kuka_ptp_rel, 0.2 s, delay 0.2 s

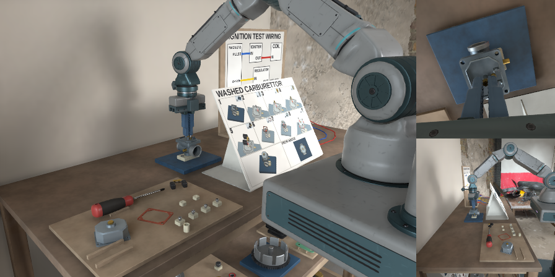R joints 8 51 22 83 -22 51 23, 655 66 108, 0 0 -100, -3 -100 0, 6. Torso joints 615. Base. Camera -223 633 407, 77 -57 -30, -60 -80 0

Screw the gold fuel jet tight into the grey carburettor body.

PTP_REL {A1 -0.97, A2 -0.27, A3 -1.59, A4 0.01, A5 1.60, A6 -0.30, A7 5.36}
GRIP(0.0)
